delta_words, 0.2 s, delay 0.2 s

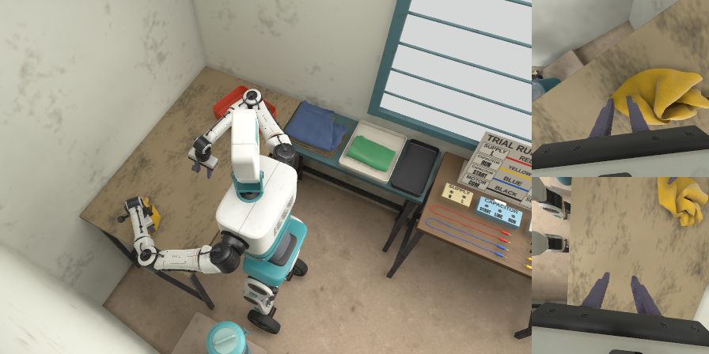R -368 1630 1021, -15 99 8, -87 -17 45, 50. L -634 1770 800, -2 100 2, -60 -3 80, 29. Base. Camera 2596, -4 85 52, 100 4 0

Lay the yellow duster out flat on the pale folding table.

R right 0 L right 4 down 2 near 11 tipaway 0 open 15
